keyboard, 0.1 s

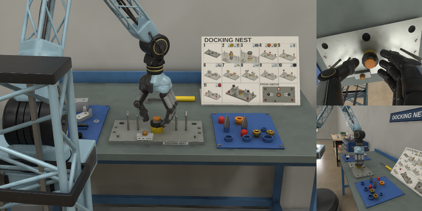R -17 685 1462, 1 100 0, 96 -1 -28, 54, tips 0 -40 176, 30 37 178, 0 38 178, -30 36 178. Base. Camera 750, 0 40 92, 100 1 0

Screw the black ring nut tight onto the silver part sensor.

> s1 q11 x1
